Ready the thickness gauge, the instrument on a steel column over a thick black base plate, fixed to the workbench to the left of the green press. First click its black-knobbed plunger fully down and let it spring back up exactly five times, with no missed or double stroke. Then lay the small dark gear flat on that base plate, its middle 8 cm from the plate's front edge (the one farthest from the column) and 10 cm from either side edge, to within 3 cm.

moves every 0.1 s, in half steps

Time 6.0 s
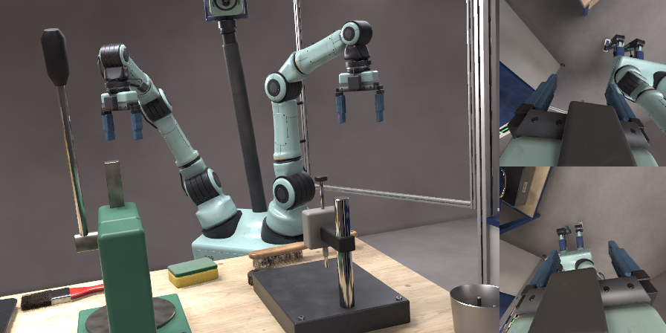C509 R408537639500600500413500550094e423517701 L573537621500600500413500550094e526509670

L500500500500500500495
L496500490498498502500
L490500472494498504490
L479500444486494508500
L469502414478492512489
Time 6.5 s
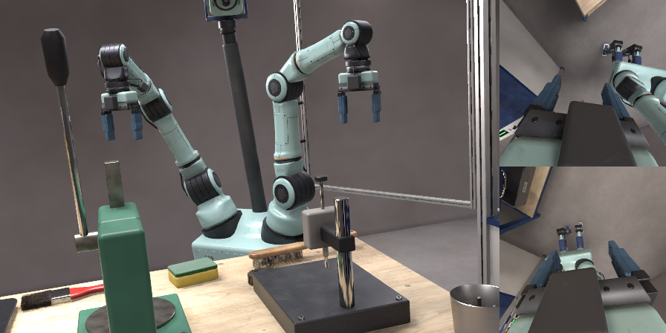C509 R408537639500600500413500550094e423517701 L572537616497600496412500548068e527509669

L460502387472488516500
L456500371468486515488
L452500363466486517500e515502468
L450500359464486517488
L450500359462486517500
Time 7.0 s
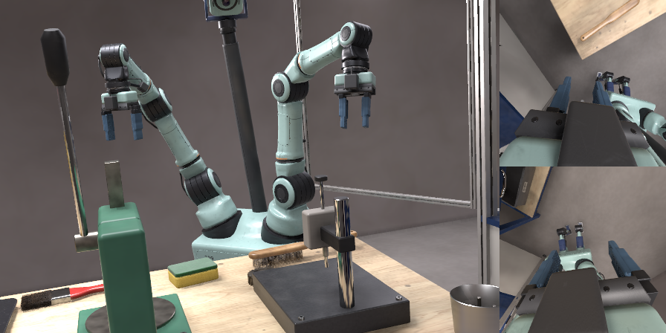C509 R409537639500600500413500550094e423517701 L563537590488596473408500540044e531510664

L452500359462484515489
L454498359462484515500
L454498357462484513490
L454498357460486513500e511508468
L454498355460486511492
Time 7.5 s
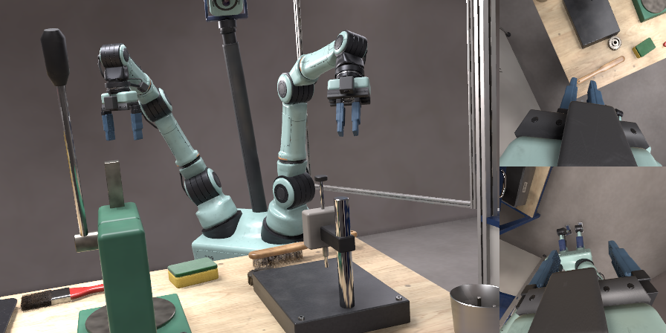C509 R409537639500600500414500550094e423517702 L554537564484585450405500531023e534511658

L456496357460484511500
L456494357460484511494
L456494359460484509500
L456494361460486509500
L456496361460486507500
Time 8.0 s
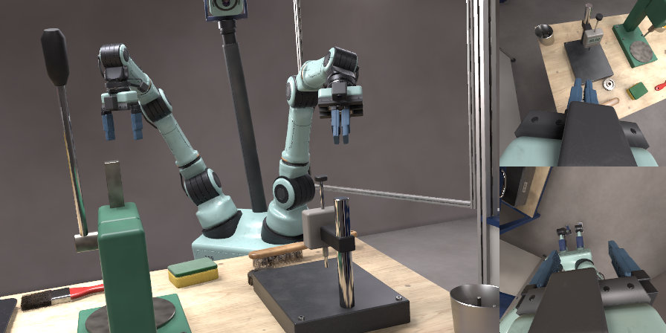C509 R408537639500600500413500550094e423517701 L545536532485566426402500520008e539514649

L458494361458484507492
L458494361458484505500
L458490365458486505500
L458488365458486505500
L456488365458486503500
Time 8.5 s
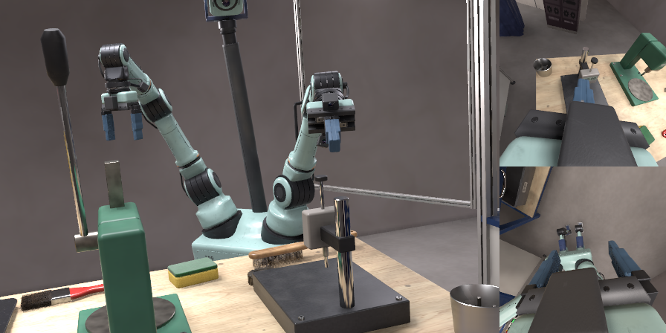C509 R409537639500600500413500550094e423517701 L538536507491545411400500510000e548522633

L454492367458486503500
L454494373460488501500
L460494391466490499500
L467494417474492500500
L479496448482494498500
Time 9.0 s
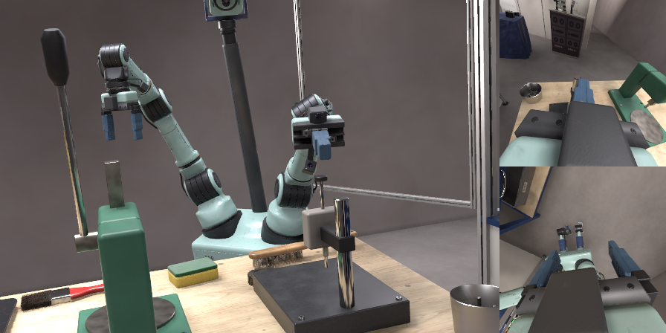C509 R408537639500600500413500550094e423517701 L530534482499521402400499501000e542537613

L488496472
hold
hold
hold
hold
L496516496
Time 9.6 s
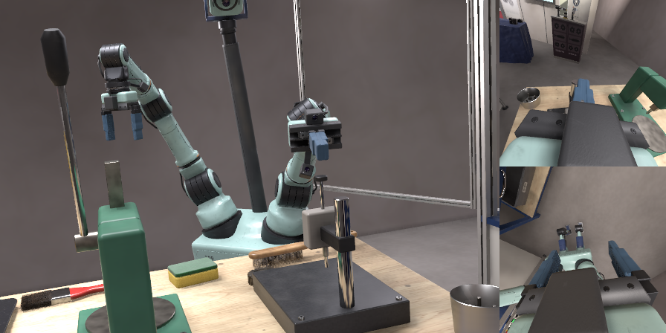C509 R408537639500600500413500550094e423517701 L529534480500518402400500500000e539540610

L492534492
L490556490
L494570494e498494504
L498574498
L500568500
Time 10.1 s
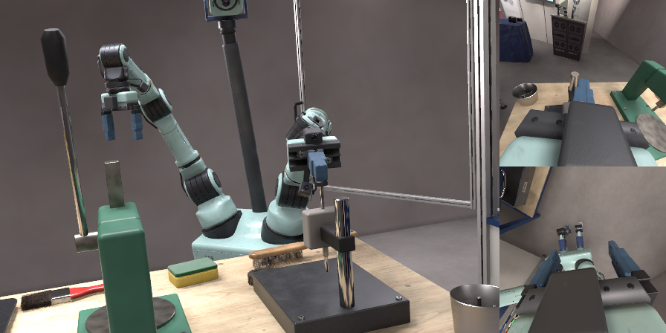C509 R408537639500600500413500550094e423517701 L527544478500517401400500500000e539539610

L500556500
L500542500
hold
hold
hold
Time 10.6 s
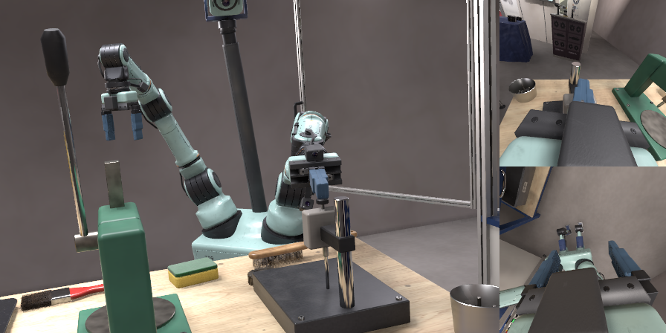C509 R408537639500600500413500550094e423517701 L527550478500516401400500500000e537539610

hold
hold
L500484500502500500500
L498458500
L498428500
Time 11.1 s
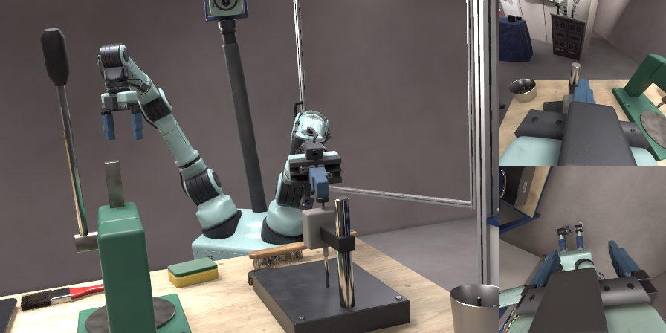C509 R408537639500600500413500550094e423517701 L527548478500517401400500500000e537539610

L498418502
L500438502
L502470502
L500516500
L502554500
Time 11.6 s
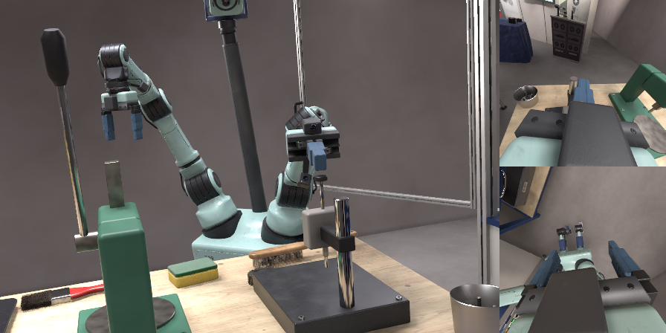C509 R409537639500600500413500550094e423517701 L527539479500517401400500500000e539540610

L500574500e492486510
L500580502
L500568502
hold
L500506502
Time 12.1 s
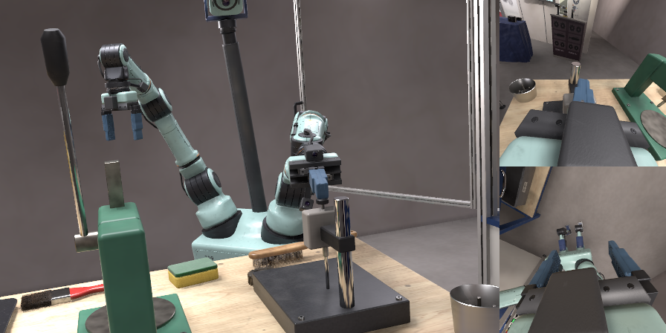C509 R408537639500600500413500550094e423517701 L527550479500516401400500500000e537538611

L502476500e508504500
L502448500
L502422500
L500426502
L500448502
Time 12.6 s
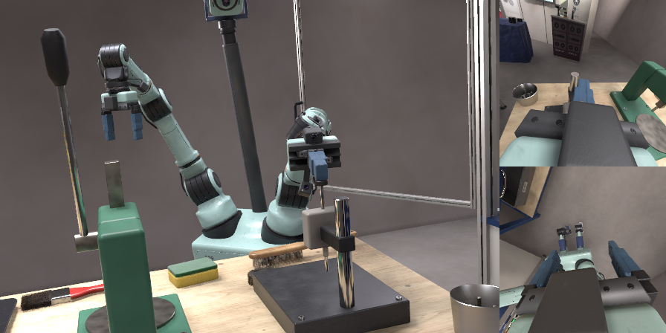C509 R409537639500600500413500550094e423517701 L528541479500517401400500500000e539540610

L500486500
L502530500
L502562500
L502578500e492490508
L500580500
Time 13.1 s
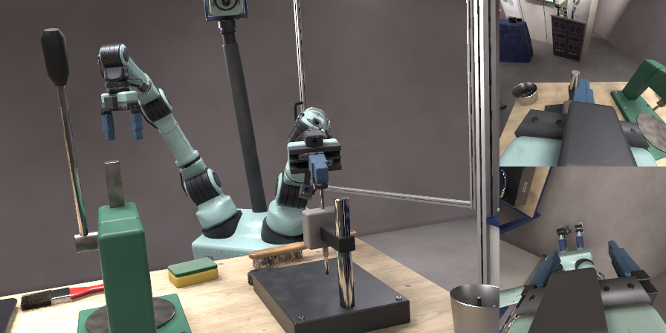C509 R409537639500600500413500550094e423517701 L528544479500517401400500500000e538539611

L500560500
L500530500
L500492500
L500466498
L498436498
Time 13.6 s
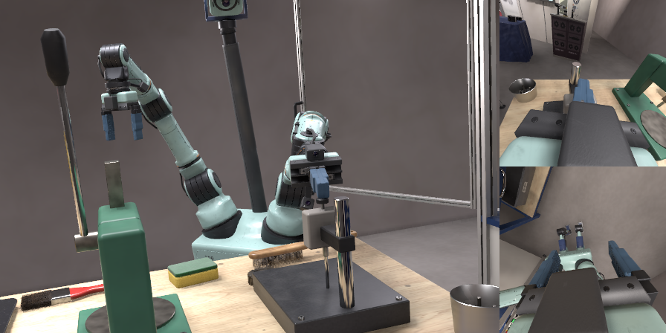C509 R408537639500600500413500550094e423517701 L528550479500516401400500500000e537539611

L498418500
L498432502
hold
L500504500
L502542500
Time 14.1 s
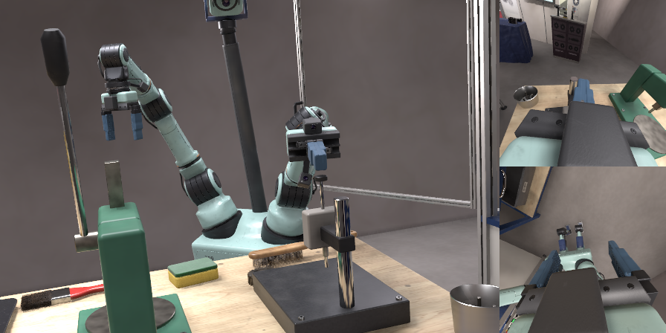C509 R408537639500600500413500550094e423517701 L527538478500517401400500500000e539541609

L500566500
L500572500
L500572500
L500554500
L500530502
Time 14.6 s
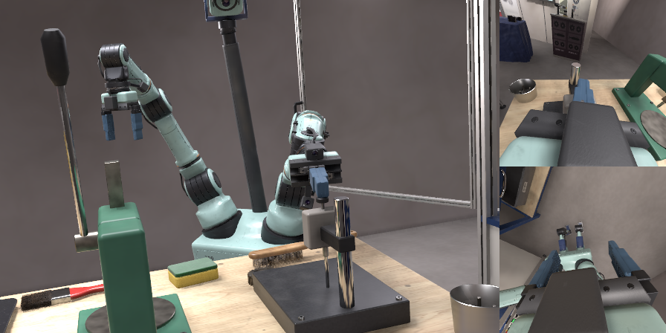C509 R408537639500600500413500550094e423517701 L527550478500516401400501500000e536539611

L500500500
L500478500
L500456500
L500432500
L500424502
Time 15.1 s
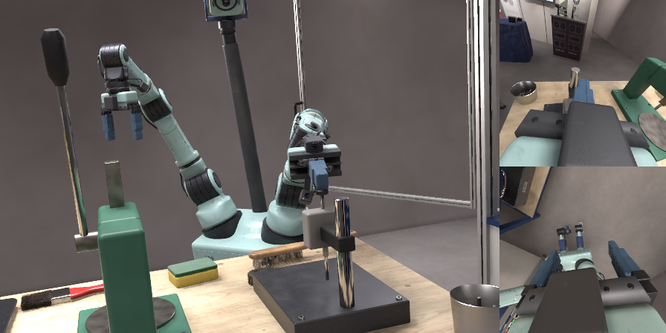C509 R408537639500600500413500550094e423517701 L527545478500517401400500500000e537539610

L500440502
L500470502
L500516500
L500552498
L500570498
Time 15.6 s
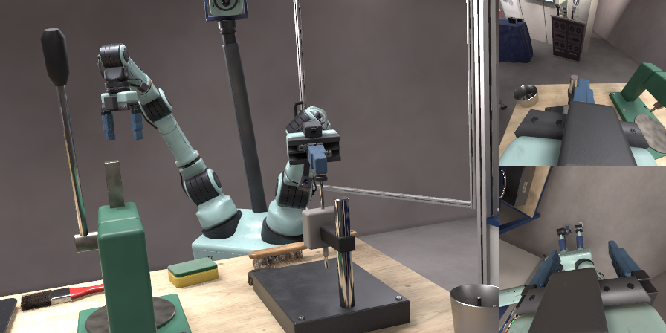C509 R409537639500600500413500550094e423517701 L527541478500517401400500500000e538540610

L502572498e486490506
L502564500
L502544500
hold
hold
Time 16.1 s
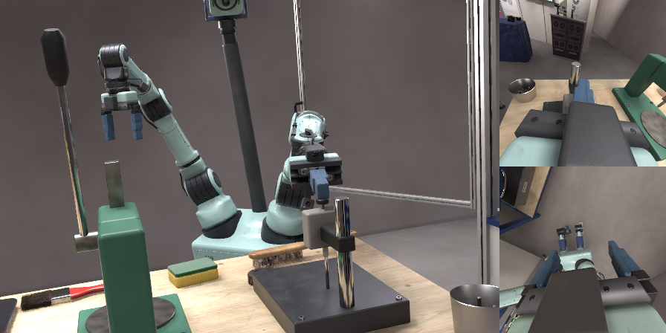C509 R408537639500600500413500550094e423517701 L528550478500516401400500500000e536538611

hold
hold
L500496502
L500476504
L500450506
